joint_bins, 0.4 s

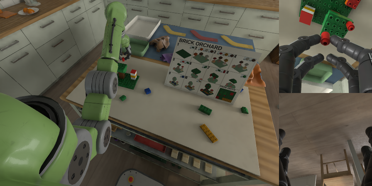R joints 75 -18 47 86 126 131 71, 157 -591 816, -6 -20 -98, 96 -27 0, 126, tips 18 -74 147, 18 74 147, -18 74 147, -18 -74 147. L joints 17 33 64 24 53 -139 -28, 645 368 1055, 20 8 -98, -43 91 -1, 13, tips 18 14 146, 18 -15 147, -18 -10 146, -18 10 146. Torso joints 673. Base. Head 24 52. Camera 103 24 1512, 56 25 -79, 40 -92 0

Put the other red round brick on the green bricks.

128 130 127 126 128 127 129 255 128 128 128 128 128 128 128 128 128 128 128 128 126 129 128 128 127 128 129 0 128 128 128 128 128 128 128 128 128 128 128 128 128 128 129 128 128 128
